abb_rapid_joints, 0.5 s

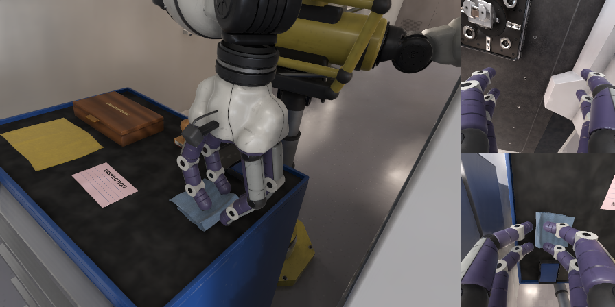R joints 105 -8 -100 40 109 -97 149, 840 58 41, -3 -3 -100, -21 -98 3, 24, tips 30 -25 235, 29 25 234, -29 25 235, -29 -25 235. L joints 2 114 3 87 -66 95 -91, 517 867 134, 0 0 -100, 0 -100 0, 202, tips 29 117 235, 29 -117 234, -29 -117 234, -29 117 234. Torso joints 549. Camera 1250 206 417, -79 -29 -54, -40 91 10
T_ROB_R: MoveAbsJ [105.3,-7.8,-99.9,39.6,109.0,-96.5,149.2], vmax, fine, tool0;
T_ROB_R: g_MoveTo 23.9;
T_ROB_R: Set_thumb [29.5,-24.7,234.6];
T_ROB_R: Set_index [29.5,24.8,234.3];
T_ROB_R: Set_middle [-29.5,24.6,234.7];
T_ROB_R: Set_ring [-29.5,-24.6,234.7];
T_ROB_L: MoveAbsJ [1.6,113.9,2.6,87.3,-66.5,95.1,-91.4], vmax, fine, tool0;
T_ROB_L: g_MoveTo 201.7;
T_ROB_L: Set_thumb [29.5,116.9,234.5];
T_ROB_L: Set_index [29.5,-116.9,234.5];
T_ROB_L: Set_middle [-29.5,-116.9,234.5];
T_ROB_L: Set_ring [-29.5,116.9,234.5];
Set_torso [548.8];

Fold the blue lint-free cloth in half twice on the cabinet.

T_ROB_R: MoveAbsJ [104.6,-12.9,-102.4,33.1,106.5,-100.1,147.1], vmax, fine, tool0;
T_ROB_R: Set_thumb [29.5,-24.8,234.6];
T_ROB_R: Set_index [29.5,24.7,234.7];
T_ROB_R: Set_middle [-29.5,24.9,234.8];
T_ROB_R: Set_ring [-29.5,-24.5,234.9];
T_ROB_L: MoveAbsJ [2.0,113.7,2.4,87.3,-66.5,95.2,-91.5], vmax, fine, tool0;
